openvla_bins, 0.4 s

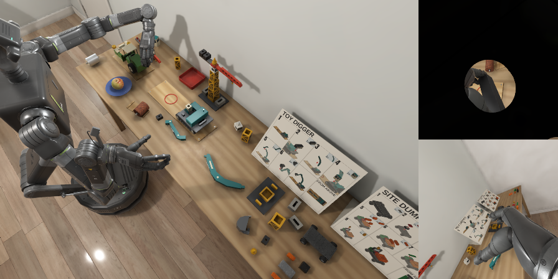R -183 27 846, 72 -37 59, 66 62 -43, 96, tips 15 -12 123, 21 106 124, 4 106 125, -13 107 122, -28 104 102. L -343 -468 1349, 0 50 87, 21 -85 49, 96, tips 15 16 121, 22 -115 120, 5 -111 124, -13 -103 122, -28 -100 105. Base. Camera 1138, 0 -49 -87

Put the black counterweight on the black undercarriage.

128 128 128 128 128 128 255 128 128 128 128 128 128 128 128 128 128 128 128 128 128 128 134 129 128 129 150 166 255 128 128 128 128 128 128 128 128 128 128 128 128 128 128 128 128 128 128
